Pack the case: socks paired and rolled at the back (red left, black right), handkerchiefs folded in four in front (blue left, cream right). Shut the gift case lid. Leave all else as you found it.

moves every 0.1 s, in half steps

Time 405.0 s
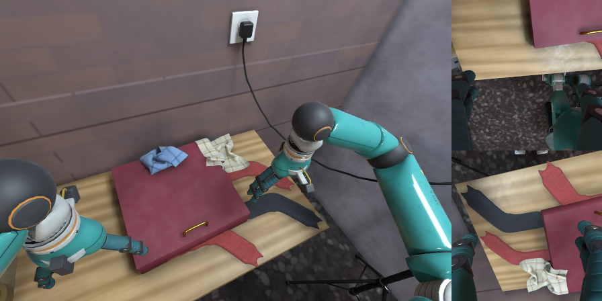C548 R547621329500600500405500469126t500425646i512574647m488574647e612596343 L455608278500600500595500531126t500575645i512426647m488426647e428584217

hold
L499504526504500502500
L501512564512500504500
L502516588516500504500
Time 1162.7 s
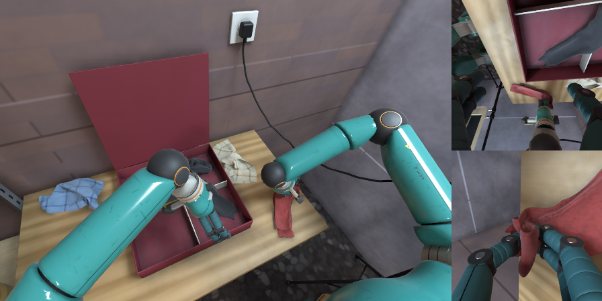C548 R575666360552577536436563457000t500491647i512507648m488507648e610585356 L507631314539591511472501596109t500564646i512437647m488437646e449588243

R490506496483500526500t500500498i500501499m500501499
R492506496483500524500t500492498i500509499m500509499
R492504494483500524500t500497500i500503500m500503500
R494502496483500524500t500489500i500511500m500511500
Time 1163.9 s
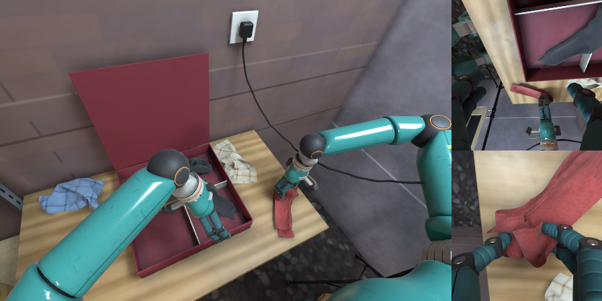C548 R571668357498600499417498445039t500471646i512527647m488528647e646589358 L507631314539591511472501596109t500564646i512437647m488437646e449588243

R506496504481500528500t500501500m500500499
R506496504481500528500t500501500m500499500
R506498504483500524500
R504500504490500514500i500499500
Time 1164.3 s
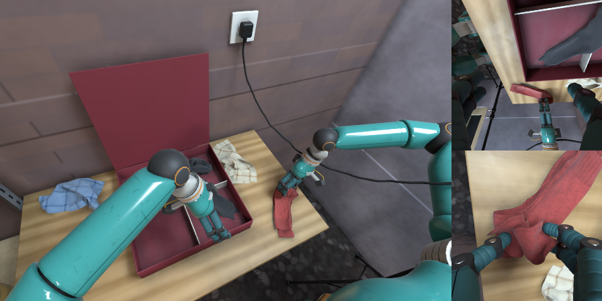C548 R572667357476596484420471447040t500471645i512529647m488528646e658593356 L507631315539591511472501596109t500564646i512437647m488437646e449588243

hold
R498500500500500502500
hold
hold
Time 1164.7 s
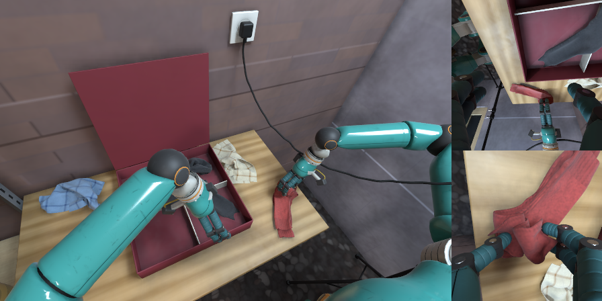C548 R572666358473595483421468447039t500471645i512528647m488528647e659594356 L507631314539591511472501596109t500564646i512437647m488437646e449588243

R502490500t500499500
R502478500498500502500
R500474500496500504500
R502474502498500504500t500499500i500501500m500501500
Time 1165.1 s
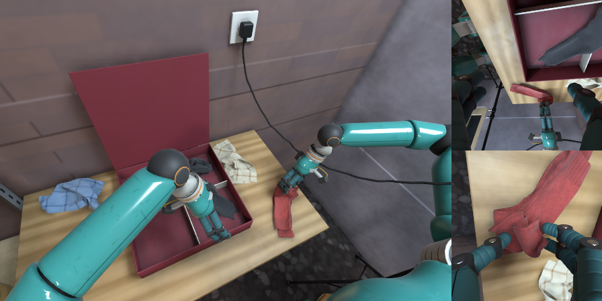C548 R572663358472594482422466448040t500471645i512528647m488528647e660593355 L507631314539591511472501596109t500564646i512437647m488437646e449588243

R508476506498500504500e516488490
R516478510498500504500t500498500i500502500m500502500e520490488
R520480514496500504500t500499500e522494488
R522482514496500504500t500497500i500503500m500504500
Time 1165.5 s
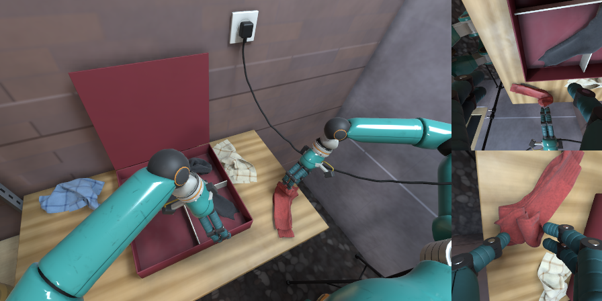C548 R575658360469593480423463448043t500469645i512529647m488529647e664591353 L507631314539591511472501596109t500564646i512437647m488437646e449588243

R528494519496500506500m500503500
R532506521496500506500
R522508512
hold
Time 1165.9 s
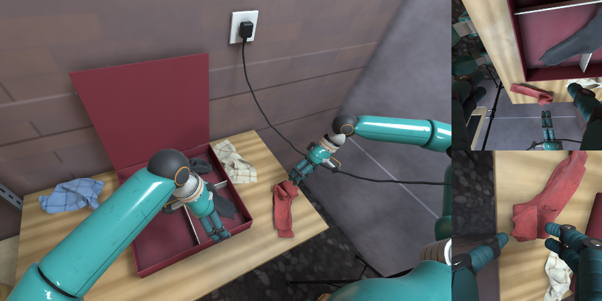C548 R580658363466591478424459449047t500467645i512531647m488532647e669592350 L507631315539591511472501596109t500564646i512437647m488437646e449588243

hold
hold
hold
R498510502498502504500
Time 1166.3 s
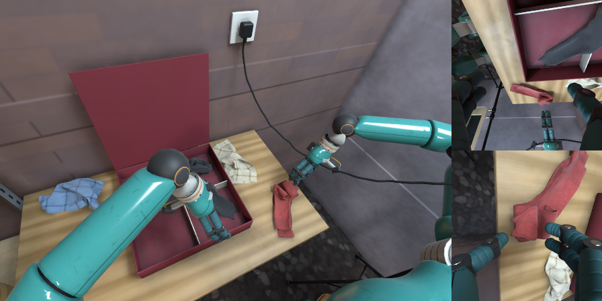C548 R580658363466591478424459449047t500467645i512531647m488532647e669592350 L507631315539591511472501596109t500564646i512437647m488437646e449588243

R494518506498504506500
R494520508498506506500
R494518506496506504500
R494520506496506504500
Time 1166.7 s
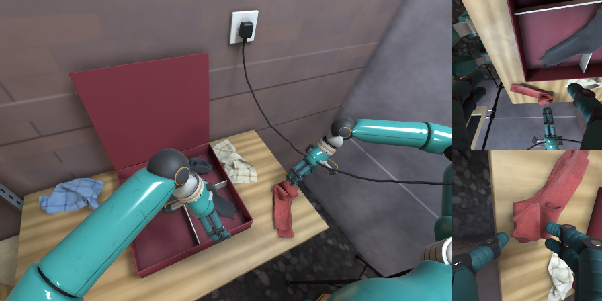C548 R579662364461589477424455453048t500467645i512531647m488532647e669594351 L507631315539591511472501596109t500564646i512437647m488437646e449588243

R494520506498506506500
R494518504
R496516500
R496518498
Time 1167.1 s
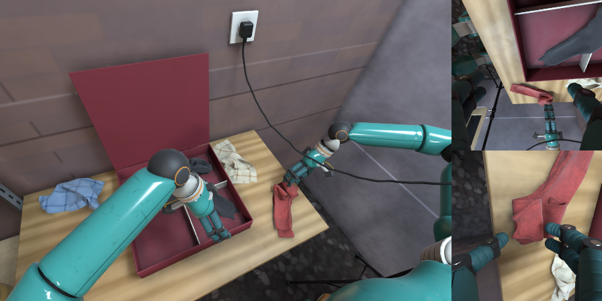C548 R578665365458588477424452456048t500467645i512531647m488532647e669596351 L507631315539591511472501596109t500564646i512437647m488437646e449588243

R494518498
R488510496
R484502492
R488498492
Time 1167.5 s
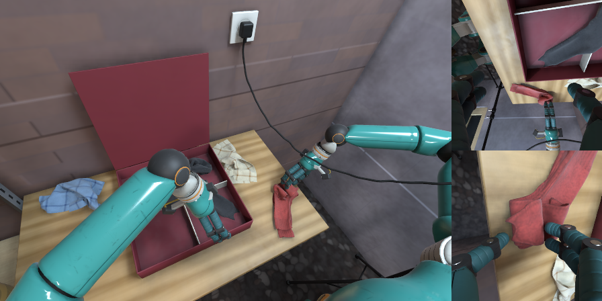C548 R575668364459588477424453456047t500468645i512531647m488532647e667597353 L507631314539591511472501596109t500564646i512437647m488437646e449588243

R494492494
R498488496
R498486498
R496486496
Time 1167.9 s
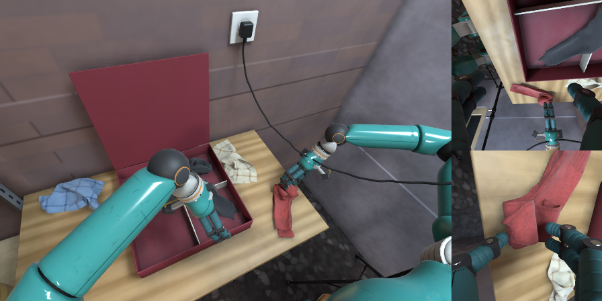C548 R575666363459588477424453456047t500467645i512531647m488532647e667596352 L507631314539591511472501596109t500564646i512437647m488437646e449588243

R494486494
R492488492e496488500
R492490490
R490490488
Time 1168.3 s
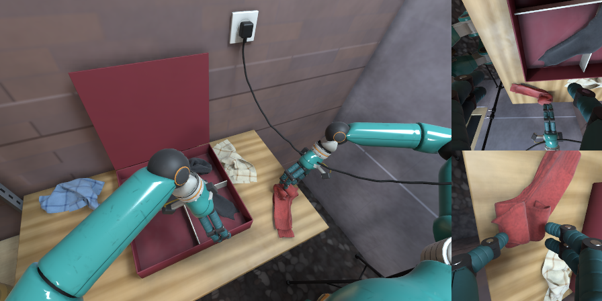C548 R573663361458588477424453456047t500467645i512531647m488532647e667594352 L507631315539591511472501596109t500564646i512437647m488437646e449588243

R488494488
R484494488
R486496488
R492498492
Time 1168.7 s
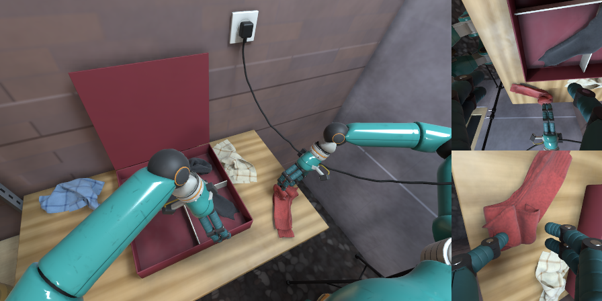C548 R570661359459588477424453456047t500467645i512531647m488532647e665594353 L507631315539591511472501596109t500564646i512437647m488437646e449588243

hold
hold
hold
R498504498
R498508496
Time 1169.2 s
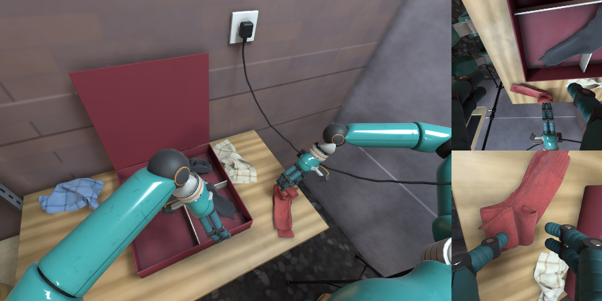C548 R570662358458588477424452456047t500467645i512531647m488532647e665594353 L507631315539591511472501596109t500564646i512437647m488437646e449588243

R504508500
R510504506
R514502508
R514502506
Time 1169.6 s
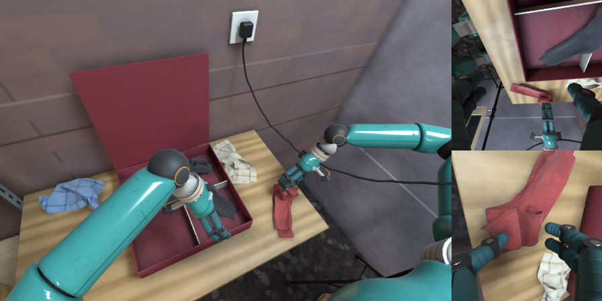C548 R571663359458588477424452456047t500467645i512531647m488532647e666595353 L507631315539591511472501596109t500564646i512437647m488437646e449588243

R514502506
R512502508
R508500506
hold
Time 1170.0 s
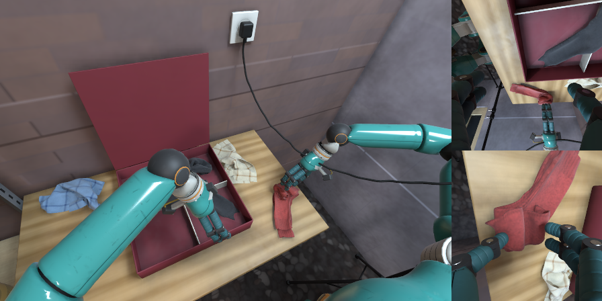C548 R574663360458588477424452456047t500467645i512531647m488532647e668595352 L507631315539591511472501596109t500564646i512437647m488437646e449588243

R500500500
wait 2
R500484500
R504470500
R518478508
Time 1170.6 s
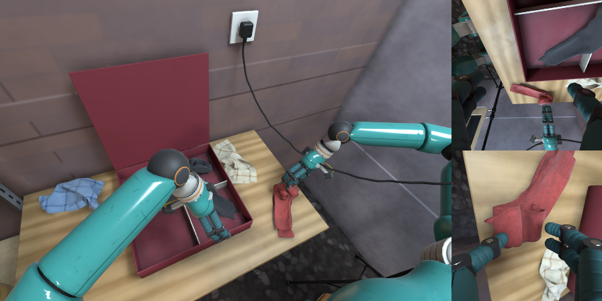C548 R574660360458588477424452456047t500467645i512531647m488532647e668594351 L507631315539591511472501596109t500564646i512437647m488437646e449588243

R532496517
R536506521
R534510519
R522516510
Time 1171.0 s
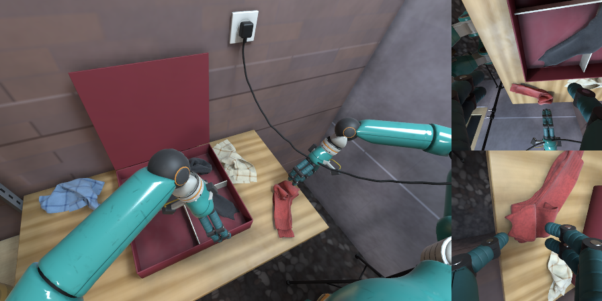C548 R581660364458588477424452456047t500467645i512531647m488532647e673594349 L507631315539591511472501596109t500564646i512437647m488437646e449588243

R508526504e500500500
R500532502
R498530502
R500520500
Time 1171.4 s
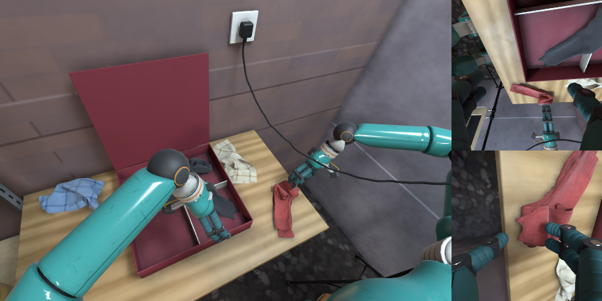C548 R582666365458588477424452456047t500467645i512531647m488532647e672595349 L507631315539591511472501596109t500564646i512437647m488437646e449588243

hold
hold
R498506494504504492500t500504500i500495500m500496500
R496514490508508484500t500505500i500494500m500495500
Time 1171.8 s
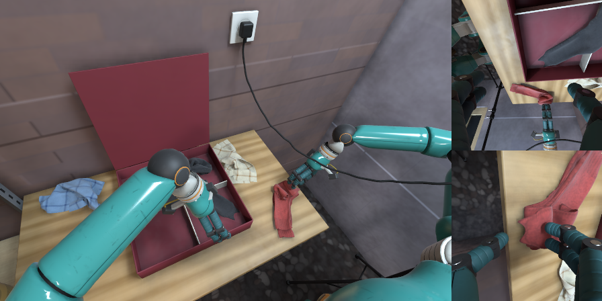C548 R582667365459588477423453456047t500467645i512531647m488532647e672595350 L507631315539591511472501596109t500564646i512437647m488437646e449588243

R496512492510506482500t500505500i500494500m500495500
R498508496510502482500t500505500i500494500m500495500
R498504498508500482500t500505500i500495500m500495500
R496504498508500482500t500505500m500495500
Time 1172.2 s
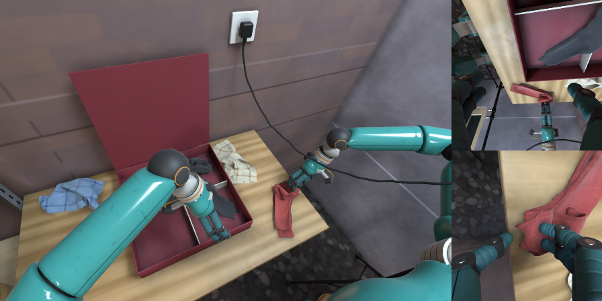C548 R582670363470594485417467456035t500473645i512524647m488526647e667594352 L507631315539591511472501596109t500564646i512437647m488437646e449588243

R496502500506500488500t500502499i500497499m500498499
R500502500t500505499i500494499m500496499
Rt500508498i500492498m500493499
Rt500508498m500494499
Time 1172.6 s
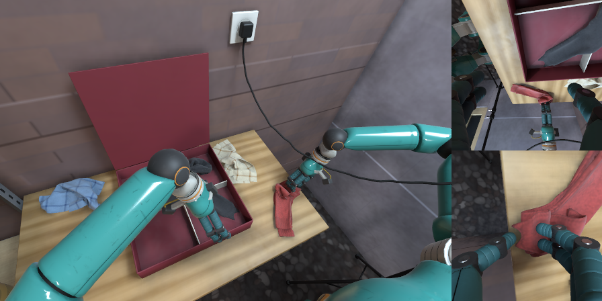C548 R581670363477597489415474455027t500477645i512520646m488522646e665594353 L507631314539591511472501596109t500564646i512437647m488437646e449588243

Rt500508498i500494498m500495499
Rt500499501i500505501m500503501
Ri500507502
Ri500507502m500505502
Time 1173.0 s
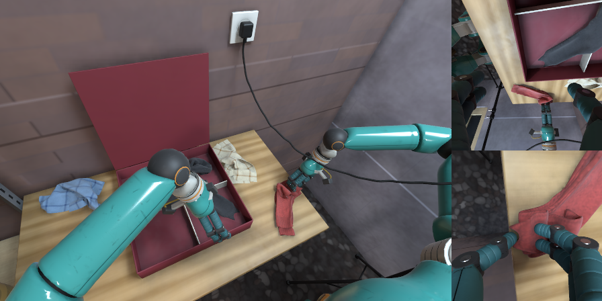C548 R582670363477597489415474455024t500478646i512519646m488519646e665594353 L507631314539591511472501596109t500564646i512437647m488437646e449588243

Ri500505501
Ri500504501m500503501
hold
hold
R504496498496500506500t500498499i500502500m500502500
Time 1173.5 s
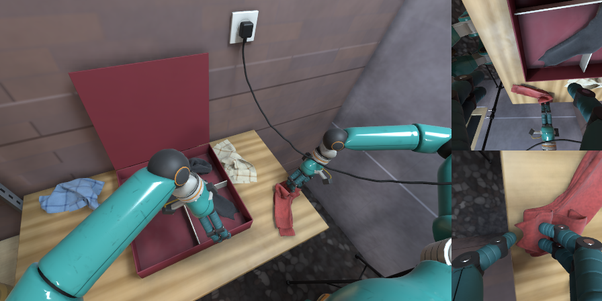C548 R582670363477597489415474455028t500478646i512523647m488523647e665594353 L507631314539591511472501596109t500564646i512437647m488437646e449588243

R508492498494500512500t500496500i500504500m500504500
R510494494496500510500t500497500m500504500
R508500488498500504500i500501500m500501500
R506506492500500500500i500498500
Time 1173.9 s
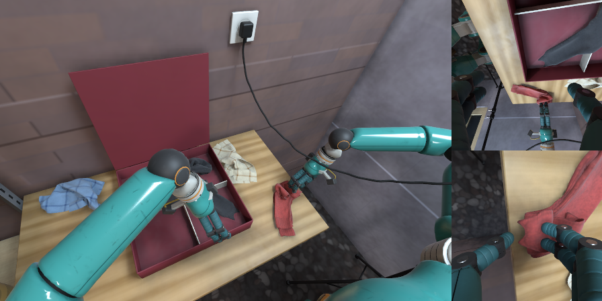C548 R583669362471595485416468456035t500474646i512527647m488526647e670594351 L507631314539591511472501596109t500564646i512437647m488437646e449588243

R504510498502500496500m500498500
R506510502498500504500
R510508504492500514500
R516506506492500514500i500499499m500499499
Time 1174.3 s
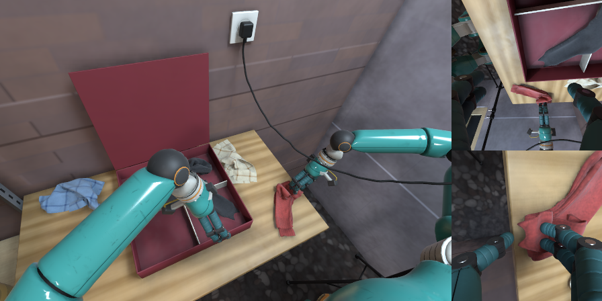C548 R584671362467593483418463456034t500474646i512525647m488525647e672595350 L507631314539591511472501596109t500564646i512437647m488437646e449588243

R514504506496500510500
R508502506498500506500
hold
Ri500499500
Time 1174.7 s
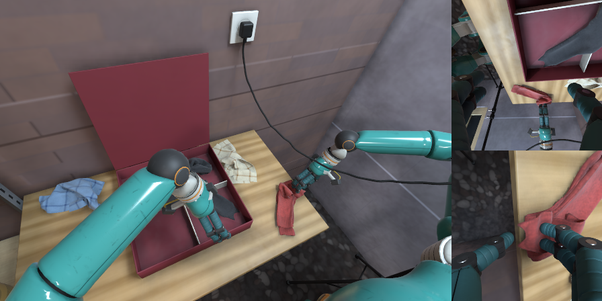C548 R586671363463591481420458457033t500474646i512525646m488525646e675596348 L507631314539591511472501596109t500564646i512437647m488437646e449588243

hold
hold
R498498498494500510500
R498496498488500520500
R500494500487500524500
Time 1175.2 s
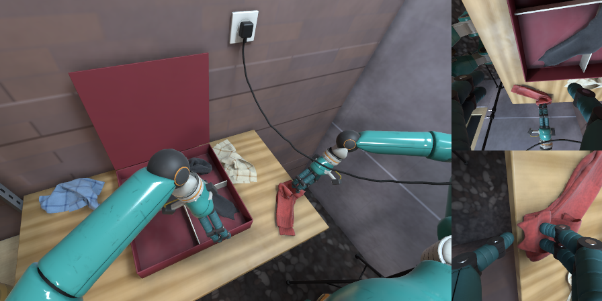C548 R586671362459588478422453459033t500474646i512524646m488524646e676597347 L507631314539591511472501596109t500564646i512437647m488437646e449588243

R502492502487498524500
R498494502492492518500
R498498504494488512500
R498502504494484508500e488504510
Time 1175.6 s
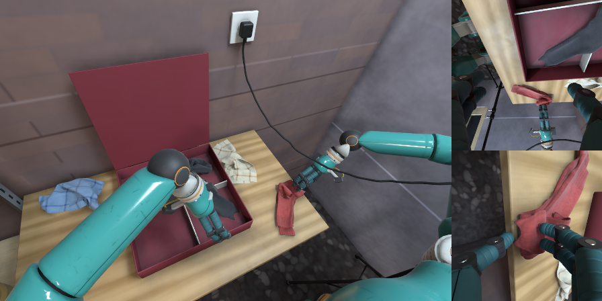C548 R586669363447579469432438460033t500474646i512524646m488524646e678599346 L507631314539591511472501596109t500564646i512437647m488437646e449588243

R498500504496482508500
R496500504500478502500
R496504506504474494500
R496504504512482486500
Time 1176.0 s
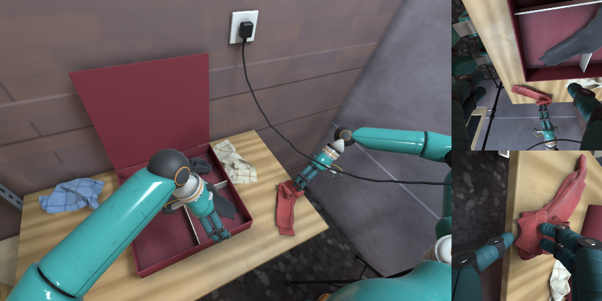C548 R585669363450577461440436451033t500474646i512524646m488524646e673600350 L507631314539591511472501596109t500564646i512437647m488437646e449588243

R498506502518494480500
R500506500521500476500
R500506500518500478500
R504504502510500486500
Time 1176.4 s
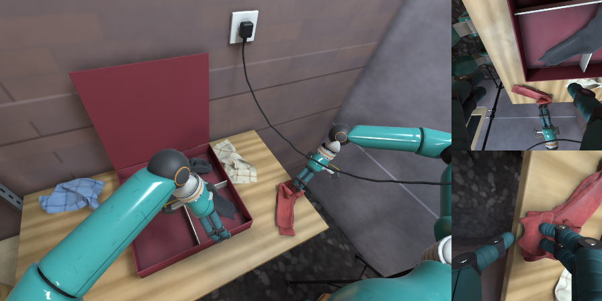C548 R585671364466589470434455440033t500474646i512524646m488524646e670598351 L507631314539591511472501596109t500564646i512437647m488437646e449588243

R510502506
hold
Ri500501500
R500500500m500500501
hold
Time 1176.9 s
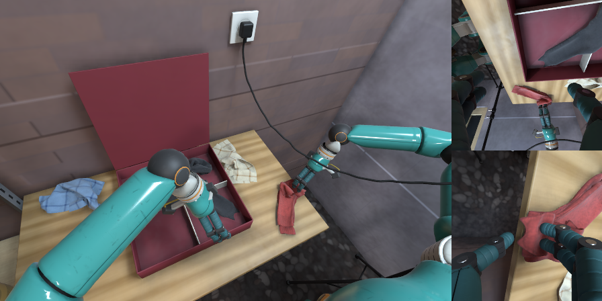C548 R586671365468590471433457440034t500474646i512525647m488525647e670597351 L507631315539591511472501596109t500564646i512437647m488437646e449588243

hold
Ri500499500
R498502498496498506500t500505500i500495500m500494500
R494502496488494516500
R494502498486494516500i500495500e500510502
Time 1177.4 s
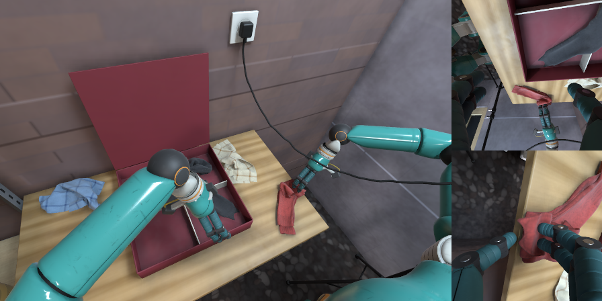C548 R586671364462586465438449441025t500478646i512521647m488520647e671599351 L507631314539591511472501596109t500564646i512437647m488437646e449588243

R496500500492496508500t500503499i500498500m500497499e496500502
R498500498502498498500t500506498i500496499m500494498
R498496498510500490500t500510497i500493498m500492498
R498494498514500486500i500494498m500493498
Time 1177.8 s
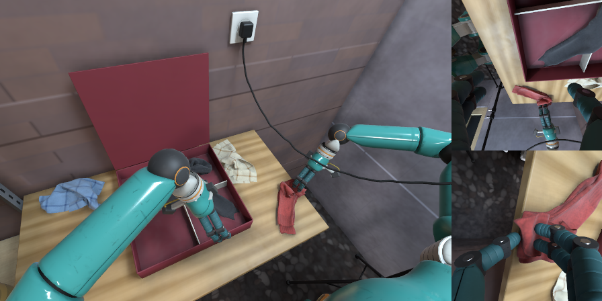C548 R585671364465588468437452439014t500485644i512517645m488515646e670598351 L507631315539591511472501596109t500564646i512437647m488437646e449588243

R498494498516500482500t500505499i500496499m500496499
R496496496516500480500t500501500
R494496496518500480500m500499500
R494496498520500478500t500499501i500500501
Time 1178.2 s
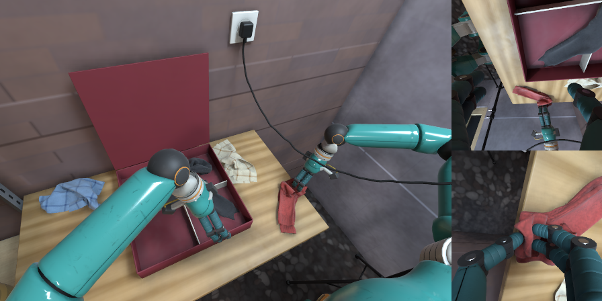C548 R585670364478595480431470434010t500487644i512515645m488513645e667595353 L507631315539591511472501596109t500564646i512437647m488437646e449588243

R498494498522500479500
R498496498516500482500
Rt500501500i500499500m500499500
R500500500502500498500
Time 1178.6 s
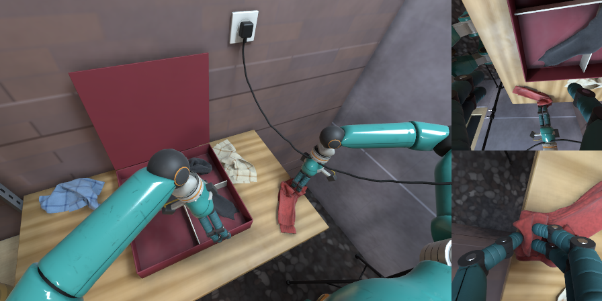C548 R585669364488599489429484431011t500486644i512515646m488513645e662593354 L507631314539591511472501596109t500564646i512437647m488437646e449588243

R500500500m500498500
Rt500501500i500499500
Rm500499500
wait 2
R498496494508508492500
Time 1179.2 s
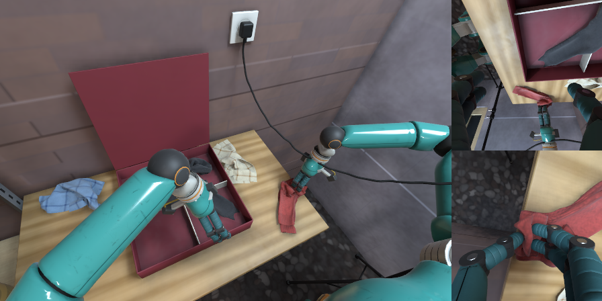C548 R585669364488599489429484431009t500487644i512514646m488512645e662593354 L507631314539591511472501596109t500564646i512437647m488437646e449588243

R496490490514516484500t500502500i500498500m500498500
R494490490510514488500t500503499i500497499
R494492494504512496500m500497499e488486502
R496496496500510498500t500503499i500497499m500497499
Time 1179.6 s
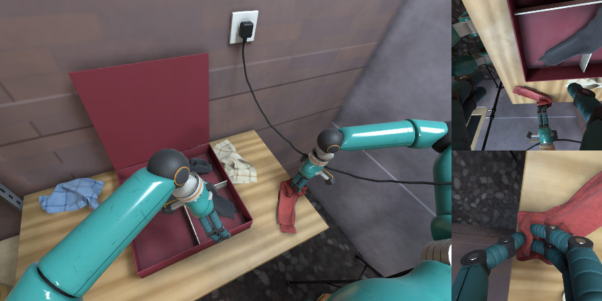C548 R584667362495600497421494439005t500489644i512512645m488510645e659590355 L507631315539591511472501596109t500564646i512437647m488437646e449588243

R498498498500508500500i500498500
R498500498
R498496498500502498500t500502499m500498500
R492488496506504488500i500498500m500497500
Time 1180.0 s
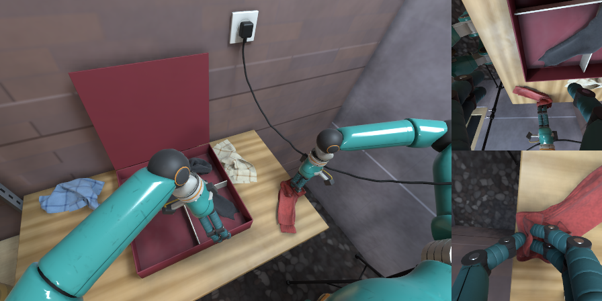C548 R583666361497600498419496442002t500490643i512510645m488509645e658589355 L507631315539591511472501596109t500564646i512437647m488437646e449588243

R486480494514508478500t500503499
R480480490519510474500m500497499
R478482488517510476500t500503499i500498499m500497499
R484490494510506484500t500503499m500496499
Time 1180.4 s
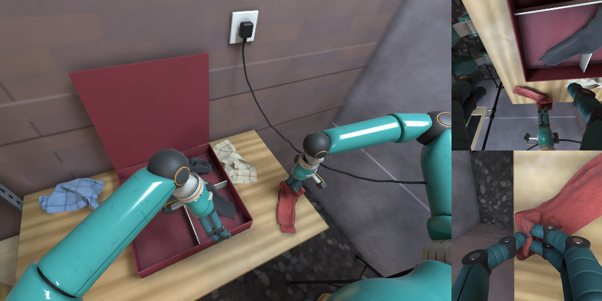C548 R579662359514599509416517448001t500491643i512509645m488509646e645586358 L507631314539591511472501596109t500564646i512437647m488437646e449588243

Rt500504499i500498499
R500500500
Ri500498500
Ri500497499m500495498
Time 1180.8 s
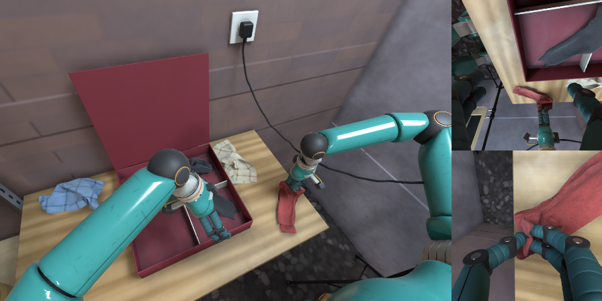C548 R579662359515598510416518448000t500492644i512509645m488508646e643585358 L507631315539591511472501596109t500564646i512437647m488437646e449588243

R492498496504500492500t500505498
R480498492512500480500i500497499
R470500487519500470500e402486500
R468502485521500468500
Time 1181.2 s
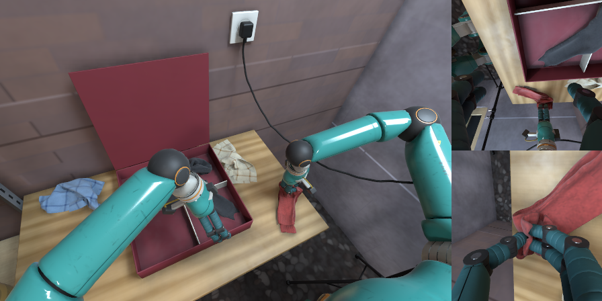C548 R575662358530593519421536451000t500492644i512508645m488508646e630584358 L507632315539591511472501596109t500564646i512437647m488437646e449588243

R468504485521500468500
R470508487519500468500
R478510492515500476500
hold
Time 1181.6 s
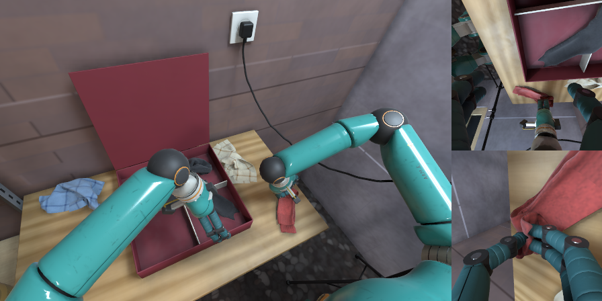C548 R570663356548582530430557457000t500492644i512508645m488508646e609585356 L507631315539591511472501596109t500564646i512437647m488437646e449588243

hold
R502500500500500500500
R500500500
R502500500500500498500
